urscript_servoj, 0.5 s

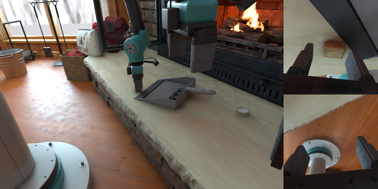R joints -14 78 95 -60 22 49, 621 0 575, 0 0 -100, 40 -91 0, 94. L joints 49 91 69 110 -14 -145, 409 459 295, 0 0 -100, 27 -96 0, 65. Camera 599 -377 695, -18 86 -48, 98 17 -7
servoj([-0.2421, 1.3680, 1.6599, -1.0556, 0.3925, 0.8615]) # right
rq_move(0) # right
servoj([0.8586, 1.5933, 1.1996, 1.9131, -0.2414, -2.5348]) # left
rq_move(78) # left

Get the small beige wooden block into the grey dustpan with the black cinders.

servoj([0.8607, 1.6299, 1.1631, 1.9125, -0.2400, -2.5114]) # left
